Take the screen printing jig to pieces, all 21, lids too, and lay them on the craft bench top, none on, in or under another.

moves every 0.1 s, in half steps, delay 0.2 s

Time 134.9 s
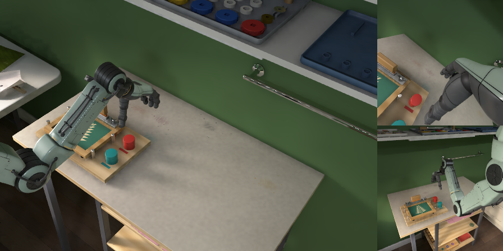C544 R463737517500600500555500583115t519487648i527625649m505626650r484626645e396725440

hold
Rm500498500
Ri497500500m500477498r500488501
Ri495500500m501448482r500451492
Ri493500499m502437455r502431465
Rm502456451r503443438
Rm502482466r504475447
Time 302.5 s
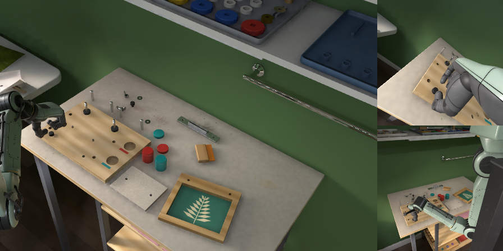C544 R384773528503600502560496580014t522533629i523580631m508553589r487549580e379743418

R502516501
R502532501
R500532500
R499522497
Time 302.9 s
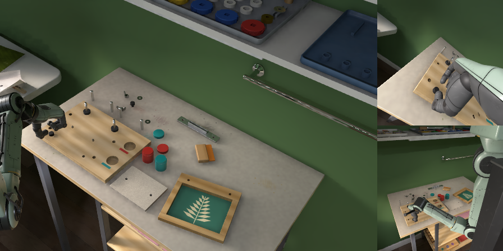C544 R384775528503600502560496580014t522533629i523580631m508553589r487549580e379743418

R499512497
hold
hold
Rt500501500i500498500
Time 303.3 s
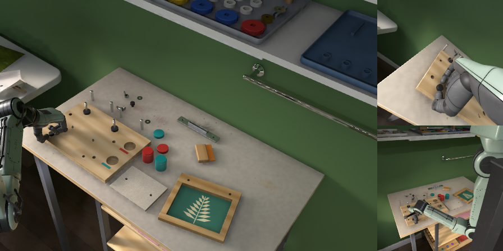C544 R384780528503600502560496580014t522533629i523580631m508553589r487549580e379743416

R500502500t500505500i501495500
hold
Ri501495500
Ri500495500
Rt500501500i500495500
Rt500499499i500499499
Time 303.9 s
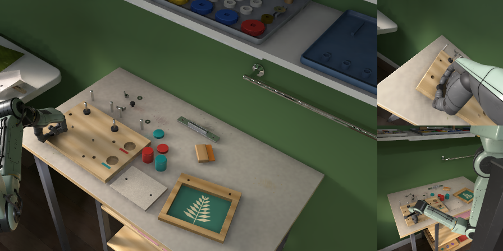C544 R384780528503600503560496580007t522538629i524575630m508553589r487549580e379743416

R500502500t501503498i501497498m500500498r500500497
Rt501507496i501494496m500500496r500500496
Ri501493497
R500498500t500508498i501491497m500500496r500500497
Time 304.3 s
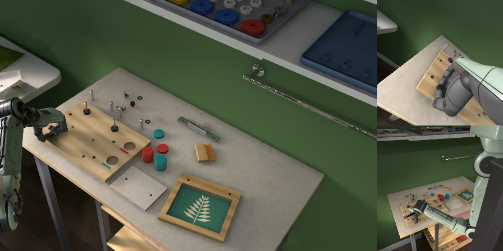C544 R384780528503600502560496580006t522537628i524572630m508553589r487549579e379743416

R500494500m500500496r500500497
R500488500m500500496r500500497
R500482500t501508497m500500496r500501497
R499474502m500500496r500501497
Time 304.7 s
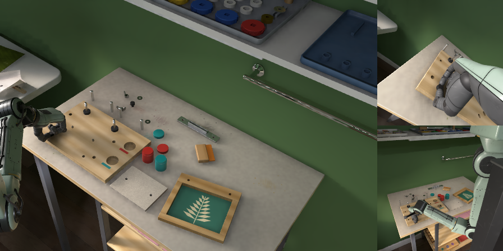C544 R384779528503600502560496580004t522539628i524571630m508553583r487549574e379743416

R499472502
R499480502m500501497r500501497
hold
hold
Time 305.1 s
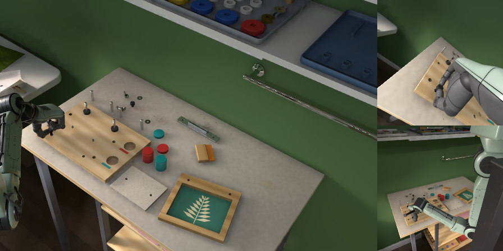C544 R384774528503600503560496580004t522539628i524571630m508553578r487550571e379743418

Rm500500499r500501499
R501498503
R507482511t501506498i501493497
R516468524i501494497
R529464547t501505498
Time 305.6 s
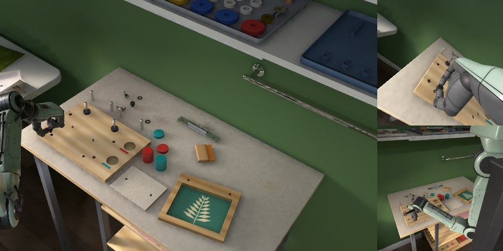C544 R384773528503600503560496580004t522539628i524571630m508554576r487551568e379743418

R543466568
R551474579i501495498
R549482583t501505498
R549488585t501504498
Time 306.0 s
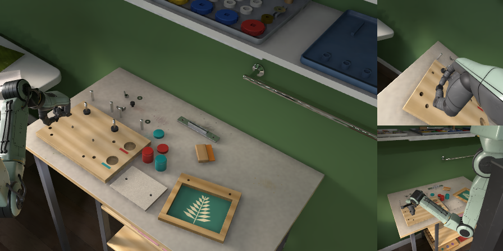C544 R390766538502600502560497580005t522538628i524571630m508554576r487551568e378742430

R548490587
R550494587
R552500588
R550504587
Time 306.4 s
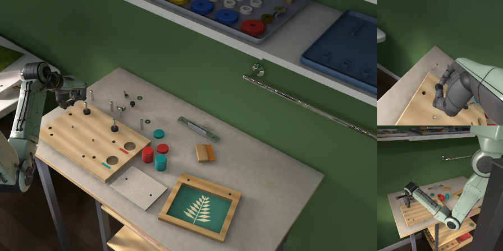C544 R401763557502600502560497580005t523538628i524571631m508554576r487551568e380738449

R548506587
R549512585
R549518583
R545526575
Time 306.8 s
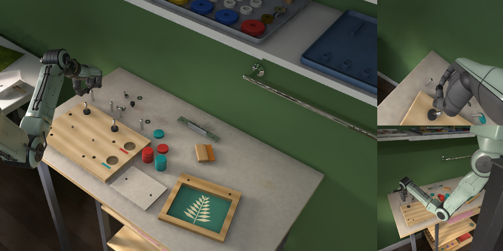C544 R413764576502600501560498580005t523538628i524571630m508554576r487551568e385731467

R542532568
R536542558
R527550548
R516550530
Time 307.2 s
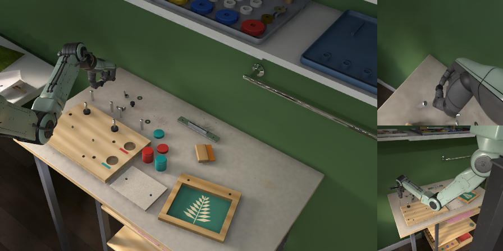C544 R423769593502600501560498580005t523538628i524571630m508554576r487551568e391721482

R507540513
R501530503
R498520499
R498510499t500504499i500497498
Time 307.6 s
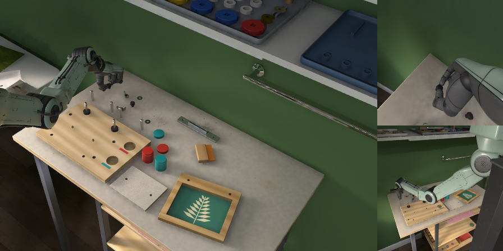C544 R428779601502600501560497580005t523538628i524571630m508554576r487551568e394714489

Rt500502500i500498499m500500501r500500501
R500502500m500500503r500499502
Ri500498499m500499504r500499503
Rr500499503
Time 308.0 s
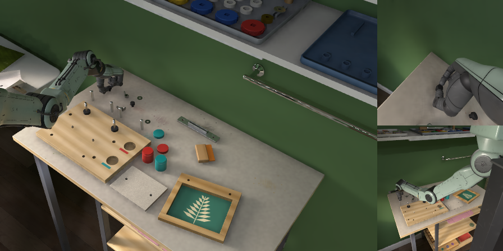C544 R428782601503600502560497580006t522538629i524571630m508554576r487551568e394714489

Rt500501500i500499500m499500500r500500501
R500498500t500500499i500499500m500501497r500501498
Rt500499500i500501500
hold
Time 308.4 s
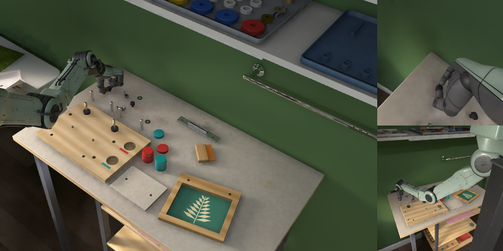C544 R428782601503600502560496580006t522537629i524571631m508553579r487550571e394714489

Rt500499500i500501500
R500498500t500498500i500502500
R501484498t500495500i499506500m500500502r500499501
R497464495i499507500m500499506r500498505
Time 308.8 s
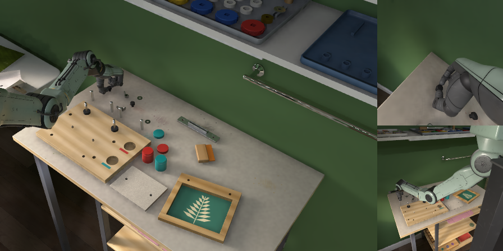C544 R428782601503600502560496580008t522536629i524572631m508554577r487551569e394714489

R491456481501502503500t500499500m500498509r500498507
R483460461m500499509r500499507
R478462449501500503500r500499505
R477462440501498503500m500501503r500500503
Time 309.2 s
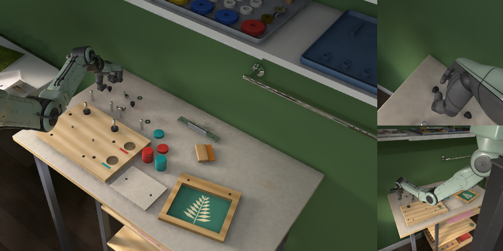C544 R427775599502600503560496580015t522532629i523579631m508552583r487549574e393717486

R477464432501498504500r500500502
R474464424501500504500m499500501
R469464419501500504500
R466468414500498506500m500500501
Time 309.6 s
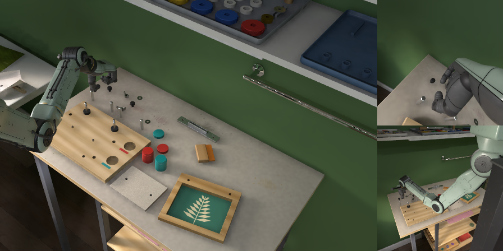C544 R421765584500600506560495580015t522533629i523580631m508553589r487549579e389729470

R465474411500498506500
R470488423501500504500
R477508447
R486520470
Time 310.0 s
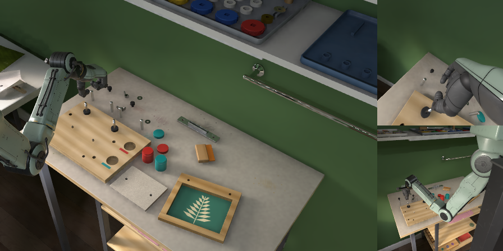C544 R415759568497600508560495580015t522533629i523580631m508553589r487549579e386735458

R493520487
R499514497499500502500
R499508502
R500504500
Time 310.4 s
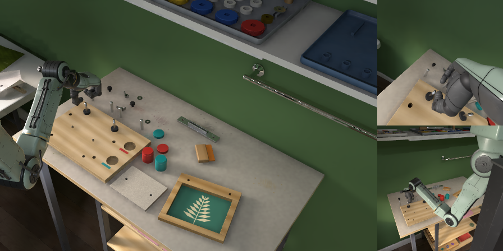C544 R411761560496600508560496580015t522533629i523580631m508553590r487549579e384738450

hold
hold
hold
R497518501t500497500i500503500
R497538501t500495500i499505500
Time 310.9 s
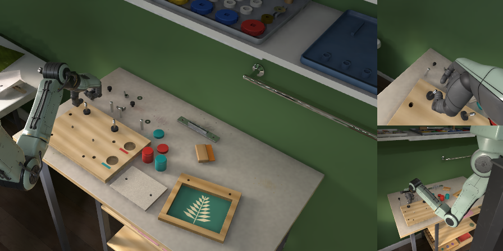C544 R411763560495600508560496580015t522533629i523580631m508553590r487549579e384738449

R500550500
R500554500
R501550498
R501540498
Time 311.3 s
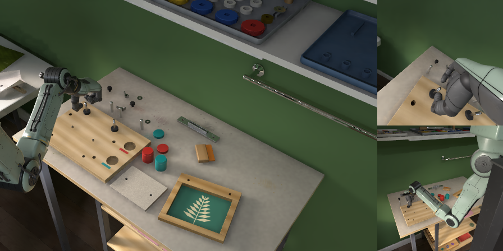C544 R411771560495600508560497580021t522528629i522585631m508553590r487549579e384739447

R500526500
R500516500
R500508500
hold
